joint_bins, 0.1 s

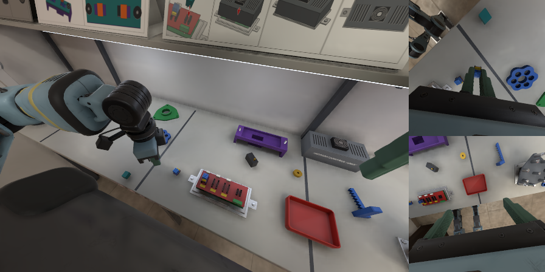R joints 156 49 -87 120 -57 102 -104, 383 -200 259, 0 0 -100, 0 -100 0, 110. L joints 117 65 -82 137 90 -93 -159, 370 259 51, 0 0 -100, 78 62 0, 13. Torso joints 303. Base. Head 23 49. Camera 217 31 421, 61 26 -75, 39 -92 0

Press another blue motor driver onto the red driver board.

127 128 128 129 128 127 128 255 135 111 126 125 134 126 164 16 129 128 128 128 128 128
